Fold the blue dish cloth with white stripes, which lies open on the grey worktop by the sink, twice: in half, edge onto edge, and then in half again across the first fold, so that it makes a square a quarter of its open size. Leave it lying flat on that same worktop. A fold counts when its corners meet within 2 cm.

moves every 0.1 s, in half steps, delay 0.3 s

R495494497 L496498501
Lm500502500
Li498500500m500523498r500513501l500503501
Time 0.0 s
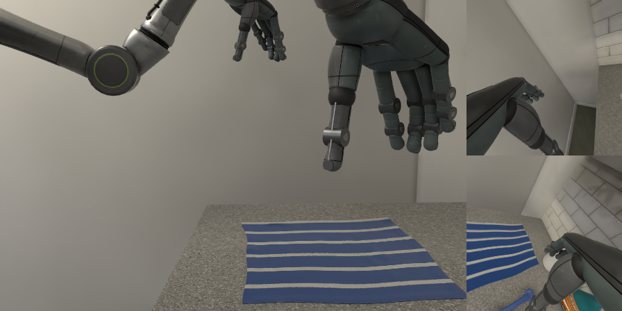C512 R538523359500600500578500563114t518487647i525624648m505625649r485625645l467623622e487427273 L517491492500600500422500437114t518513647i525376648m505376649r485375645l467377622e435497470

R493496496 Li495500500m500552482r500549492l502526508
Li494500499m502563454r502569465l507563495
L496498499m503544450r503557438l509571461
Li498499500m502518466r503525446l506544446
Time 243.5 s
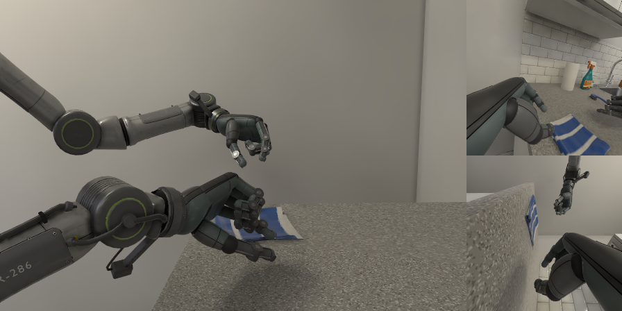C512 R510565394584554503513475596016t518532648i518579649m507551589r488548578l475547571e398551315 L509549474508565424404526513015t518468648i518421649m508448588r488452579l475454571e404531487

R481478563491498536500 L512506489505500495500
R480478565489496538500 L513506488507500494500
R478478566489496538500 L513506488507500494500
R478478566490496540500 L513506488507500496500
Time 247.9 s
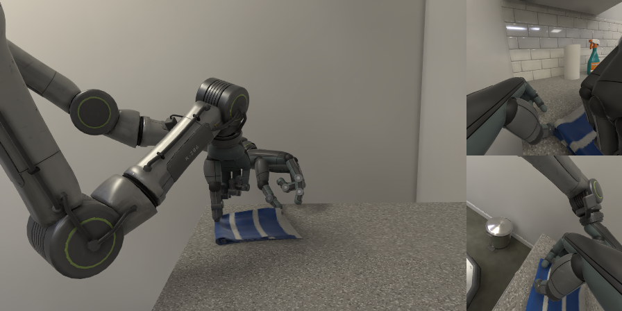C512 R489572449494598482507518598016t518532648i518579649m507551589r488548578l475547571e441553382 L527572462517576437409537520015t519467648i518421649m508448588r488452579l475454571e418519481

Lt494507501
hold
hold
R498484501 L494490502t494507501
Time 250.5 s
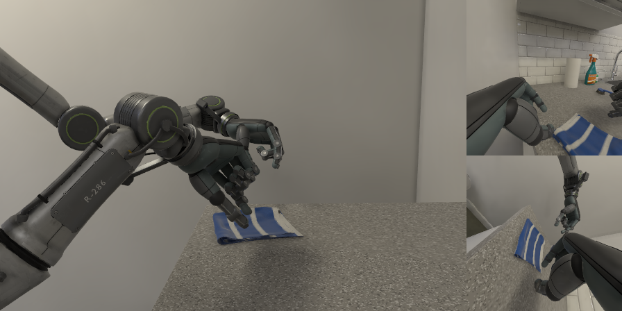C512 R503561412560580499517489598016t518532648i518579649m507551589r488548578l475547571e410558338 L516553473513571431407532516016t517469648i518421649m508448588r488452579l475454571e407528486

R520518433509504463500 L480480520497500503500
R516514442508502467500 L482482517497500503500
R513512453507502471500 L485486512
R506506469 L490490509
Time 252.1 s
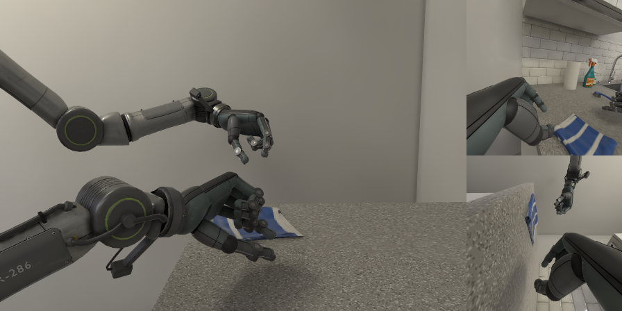C512 R510565394584554503513474596016t518532648i518579649m507551589r488548578l475547571e397551315 L511548478510569428406529515016t517469648i518421649m508448588r488452579l475454571e405529490

hold
hold
hold
hold
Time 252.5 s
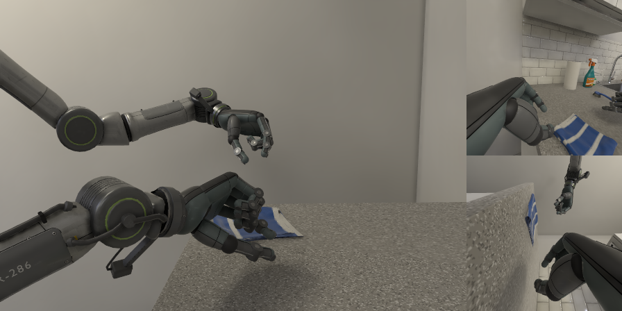C512 R510565394584554503513474596016t518532648i518579649m507551589r488548578l475547571e397551315 L511548478510569428406529515016t517469648i518421649m508448588r488452579l475454571e405529490

done
